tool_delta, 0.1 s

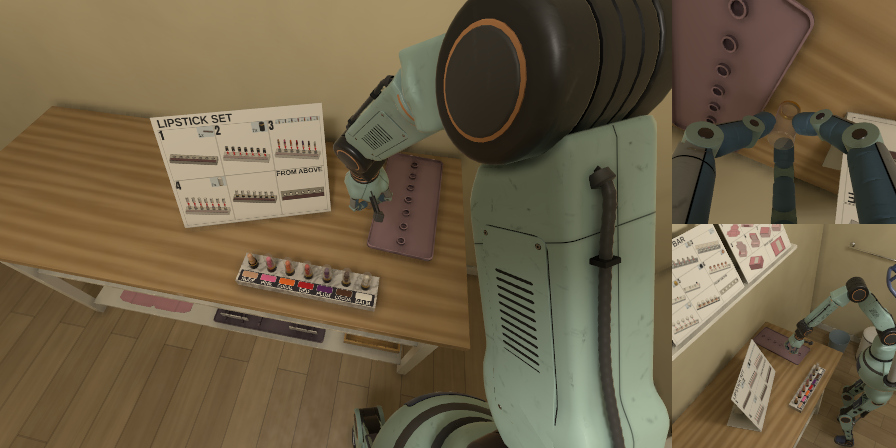R 82 603 482, 15 95 28, -95 7 29, 16, tips 0 -16 146, 14 8 146, -13 8 146. Base. Head -3 56. Camera 746, 0 83 56, 100 0 0

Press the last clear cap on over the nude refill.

R534518485503503510486t500512494i486492492m514490492 B500500500
